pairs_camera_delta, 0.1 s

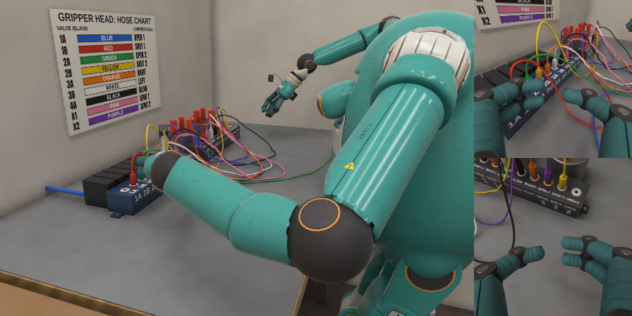R 105 -159 1364, -62 75 24, -8 -36 93, 20, tips 0 -19 129, 12 18 131, -12 18 130. L -165 11 836, -25 -5 97, 97 -7 24, 20, tips 0 19 129, 12 -18 130, -12 -18 131. Base. Camera 391, -1 -95 -32

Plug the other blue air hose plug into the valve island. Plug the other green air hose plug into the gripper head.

R: position x=+50 y=-2 z=-7 rotation rx=+1.5 ry=+2.3 rz=-17.7 grip=+1 thumb thumb_x=+0 thumb_y=+0 thumb_z=+0 index index_x=+0 index_y=+0 index_z=+0 middle middle_x=+0 middle_y=+0 middle_z=+0 | L: position x=+22 y=+3 z=+5 rotation rx=-12.0 ry=+6.9 rz=-2.9 grip=+1 thumb thumb_x=+0 thumb_y=+0 thumb_z=+0 index index_x=+0 index_y=+0 index_z=+0 middle middle_x=+0 middle_y=+0 middle_z=+0 | base forward=+0 left=+0 turn_left=+0.0
